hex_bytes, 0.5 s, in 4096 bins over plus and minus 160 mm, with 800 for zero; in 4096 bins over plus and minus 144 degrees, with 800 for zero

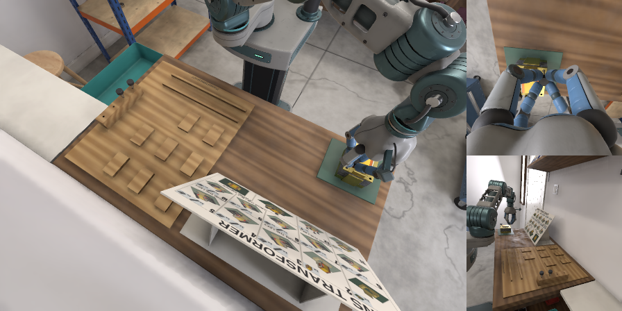R 310 501 222, 0 100 0, -37 0 93, 15, tips 0 -17 156, 16 0 157, 0 17 156, -18 0 156. Base. Camera 617, 1 91 42, 100 -1 0

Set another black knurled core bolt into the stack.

804803882800800800FF3800800800800800800800800800800800800800800800
